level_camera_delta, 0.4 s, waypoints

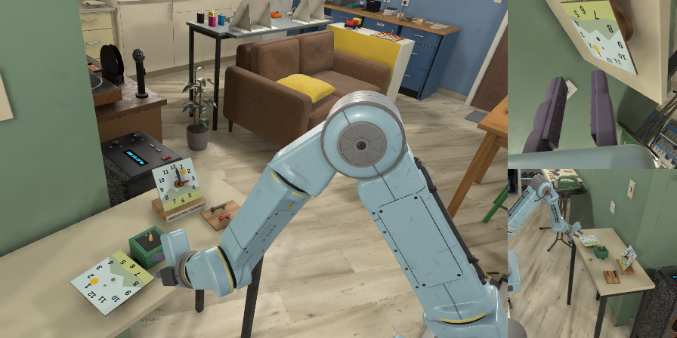R -133 603 499, -68 60 41, 33 76 -56, 24. Base. Camera 729, 5 55 83, 100 -10 0

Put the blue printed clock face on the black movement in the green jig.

R470571500550491512500 B500500500
